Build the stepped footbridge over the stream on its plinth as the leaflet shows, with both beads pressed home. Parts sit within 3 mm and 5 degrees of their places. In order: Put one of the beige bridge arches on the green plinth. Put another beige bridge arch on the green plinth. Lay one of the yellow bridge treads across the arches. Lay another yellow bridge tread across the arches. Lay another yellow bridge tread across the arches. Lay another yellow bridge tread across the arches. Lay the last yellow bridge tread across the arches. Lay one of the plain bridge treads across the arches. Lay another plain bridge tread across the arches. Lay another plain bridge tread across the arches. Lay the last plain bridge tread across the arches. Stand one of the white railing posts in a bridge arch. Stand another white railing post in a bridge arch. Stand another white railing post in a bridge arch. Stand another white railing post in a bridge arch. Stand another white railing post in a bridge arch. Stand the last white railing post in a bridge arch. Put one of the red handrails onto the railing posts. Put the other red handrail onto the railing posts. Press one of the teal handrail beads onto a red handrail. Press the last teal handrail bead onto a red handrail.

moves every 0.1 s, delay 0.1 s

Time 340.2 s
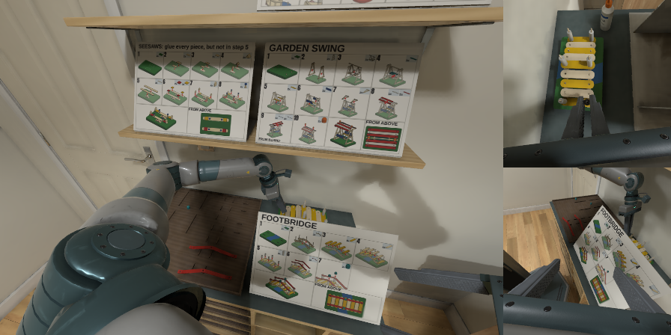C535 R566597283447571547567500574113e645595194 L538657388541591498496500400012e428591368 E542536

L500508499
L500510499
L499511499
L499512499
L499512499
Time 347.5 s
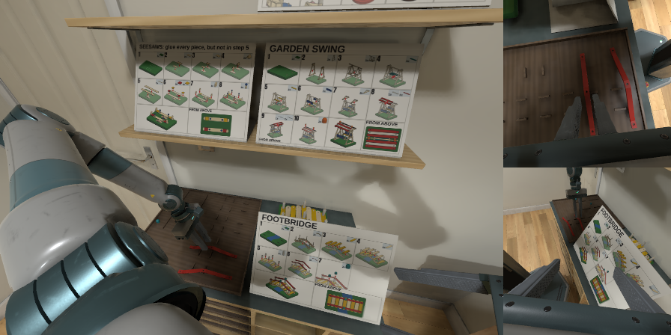C535 R566597283447571547567500574113e645595194 L455670353532594493479500402025e380542345 E542536

L501509498
L500507498
L500505499
hold
hold
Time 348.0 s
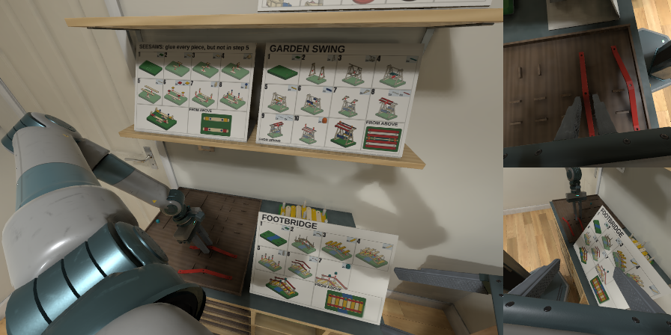C535 R566597283447571547567500574113e645595194 L456673352532594493479500402025e380545346 E542536

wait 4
L501499498
hold
hold
hold
L499499499500500500497
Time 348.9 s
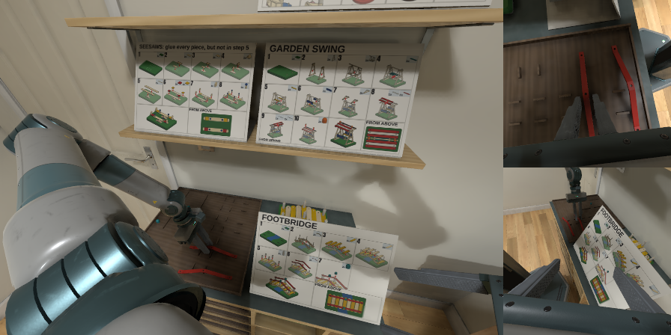C535 R566597283447571547567500574113e645595194 L456674352532594493479500402025e380545346 E542536

L497500500500500500507
hold
hold
hold
hold
hold
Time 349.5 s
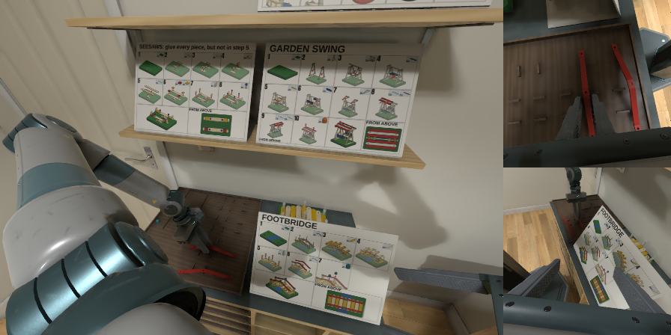C535 R566597283447571547567500574113e645595194 L455674353532594493479500402022e380545346 E542536

hold
L500499498500500500494
hold
L500499498500500500494
hold
L500499499500500500496
hold
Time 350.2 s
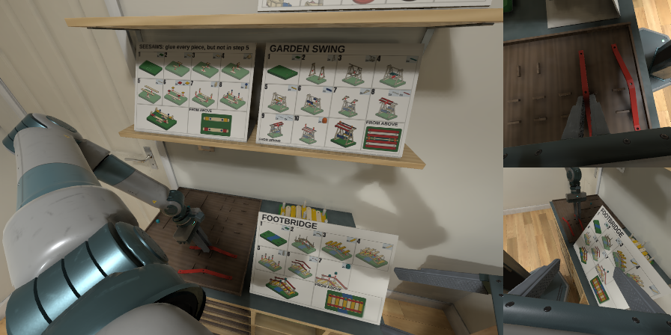C535 R566597283447571547567500574113e645595194 L455674353532594493479500402012e380545346 E542536

hold
hold
L501489498
L502479500
L507472512
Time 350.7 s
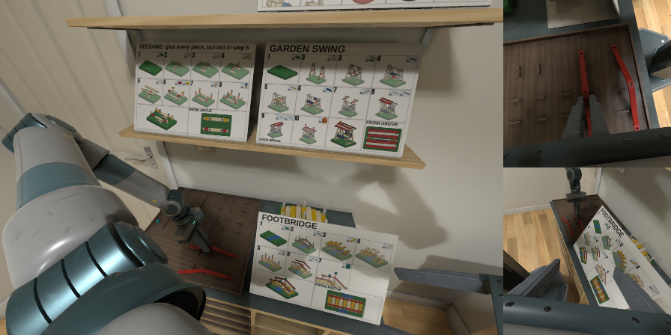C535 R566597283447571547567500574113e645595194 L455672353532594493479500402011e380543345 E542536

L512472527
L519478543
L523484554
L528490560
L531493562
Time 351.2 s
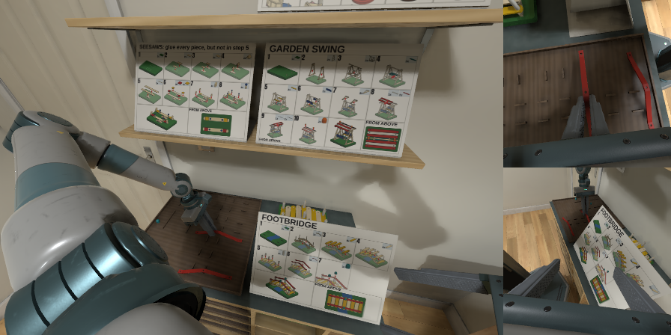C535 R566597283447571547567500574113e645595194 L462664369532594493479499402011e381546347 E542536

L537492559501500500500
L543490554
L548488549501501500500
L551488545e537556522
L554487540
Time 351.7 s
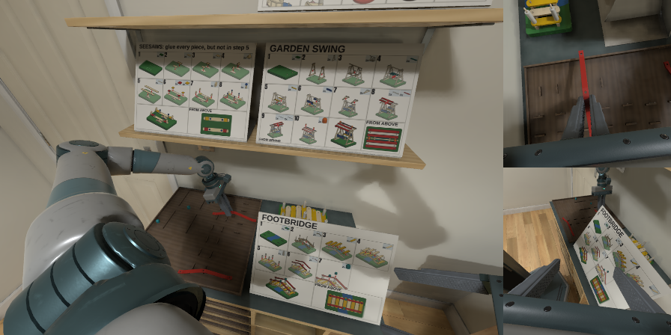C535 R566597283447571547567500574113e645595194 L478661389532594492478499402011e387564352 E542536

L558486535
L562484526
L566482518
L569483507
L570486499
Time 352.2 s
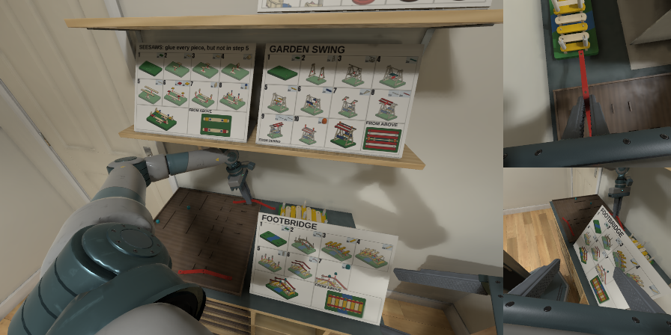C535 R566598283447571547567500574113e645596193 L504655402532594492478499402011e410585362 E542536

L570490493
L570492490
L569494488
L569495487
L567496488
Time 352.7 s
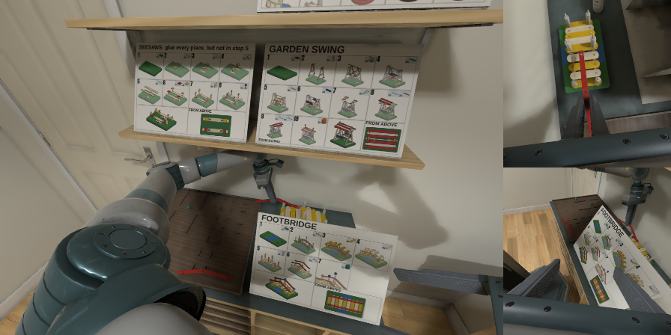C535 R566598283447571547567500574113e645596194 L530653399532594492478500402011e428592367 E542536

L563497489
L553498493
L543500496
L532501499
L525502500
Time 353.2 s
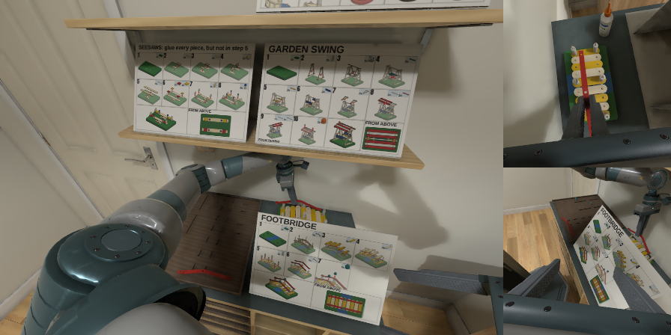C535 R566598282447571547567500574113e644596194 L552653396532594492478500402011e450596370 E542536

L519501501
L515501500
hold
hold
hold
